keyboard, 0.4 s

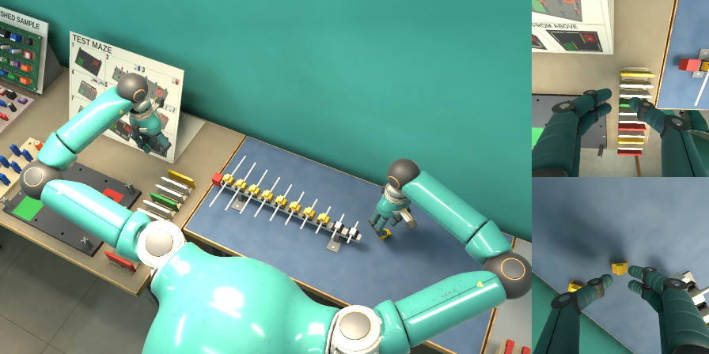R 258 1197 669, -1 100 0, -89 -1 -46, 21, tips 0 -19 145, 12 19 147, -12 19 147. L -365 1094 871, 0 100 0, 88 0 -48, 24, tips 0 21 146, 12 -20 147, -12 -20 147. Base. Camera 1262, -4 82 57, 100 5 0

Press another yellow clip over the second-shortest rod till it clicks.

R> d1 f24 w1 q1 L> x1
